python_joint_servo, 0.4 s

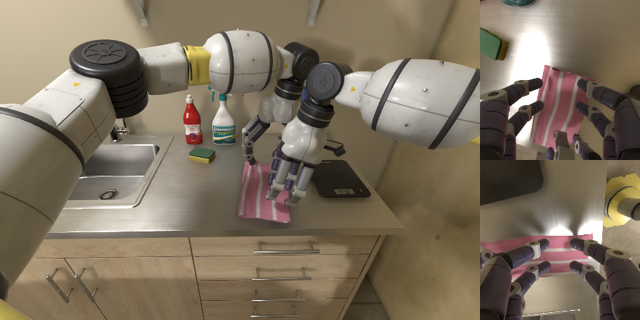R joints 102 8 -90 76 -71 83 57, 702 115 960, -6 23 -97, -98 -21 1, 45, tips 29 -35 235, 29 35 234, -29 35 234, -29 -35 234. L joints 110 14 -107 63 -76 99 -15, 843 206 979, -2 23 -97, 49 -85 -21, 76, tips 30 51 234, 29 -51 234, -29 -51 235, -29 51 234. Torso joints 522. Camera 155 32 1409, 78 31 -54, 37 -93 0
right.servo_j([1.783, 0.137, -1.574, 1.335, -1.235, 1.443, 0.991])
right.gripper.move(0.045)
right.move_thumb(0.029, -0.035, 0.235)
right.move_index(0.029, 0.035, 0.234)
right.move_middle(-0.029, 0.035, 0.234)
right.move_ring(-0.029, -0.035, 0.234)
left.servo_j([1.925, 0.246, -1.866, 1.101, -1.322, 1.725, -0.270])
left.gripper.move(0.076)
left.move_thumb(0.030, 0.051, 0.234)
left.move_index(0.029, -0.051, 0.234)
left.move_middle(-0.029, -0.051, 0.235)
left.move_ring(-0.029, 0.051, 0.234)
torso.move(0.522)

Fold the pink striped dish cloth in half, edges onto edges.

right.servo_j([1.783, 0.138, -1.574, 1.337, -1.236, 1.441, 0.992])
right.move_index(0.029, 0.036, 0.234)
right.move_middle(-0.029, 0.036, 0.234)
left.servo_j([1.903, 0.196, -1.870, 1.046, -1.326, 1.721, -0.250])
left.gripper.move(0.077)
left.move_thumb(0.030, 0.051, 0.235)
left.move_index(0.029, -0.052, 0.235)
left.move_middle(-0.029, -0.052, 0.235)
left.move_ring(-0.029, 0.051, 0.235)
